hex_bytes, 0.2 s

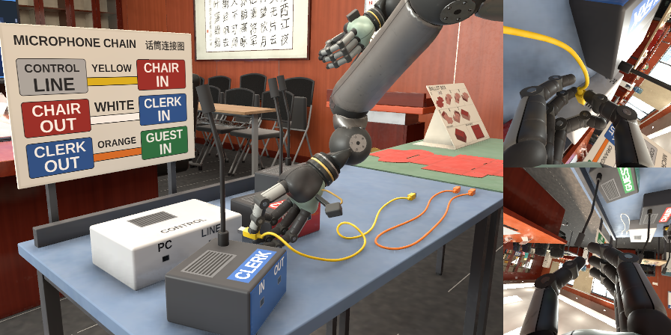R 205 -22 1265, -79 60 -10, 31 25 -92, 4, tips 0 -12 145, 23 10 147, 0 10 147, -23 10 147. L 7 283 749, -75 60 -29, -44 -77 -46, 7, tips 0 4 140, 23 -26 146, 0 -21 150, -23 20 112. Base. Camera 1135, 0 22 97, 100 0 0

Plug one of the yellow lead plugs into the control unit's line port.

800800800800800800F728008008008008008008008008008008008007EE8308BF7A8778954FFF800800800800800800800800800800800800800800800
